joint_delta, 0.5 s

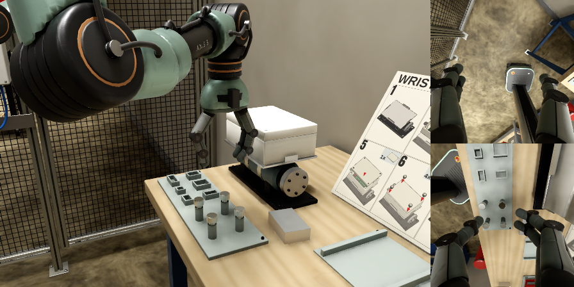R joints -12 21 114 21 -100 40, 353 -318 128, 0 0 -100, 85 -53 0, 54, tips 0 -42 146, 12 31 147, -12 28 147. L joints 28 9 87 9 -115 89, 547 297 242, 0 0 -100, 0 -100 0, 126, tips 0 75 145, 12 -74 147, -12 -74 147. Torso joints 932. Base. Camera -179 -666 384, 77 54 -34, 57 -82 -1

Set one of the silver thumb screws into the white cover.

R496460403457593456477t500515499i500491499m500494499 L500500500500500500500 B500500500
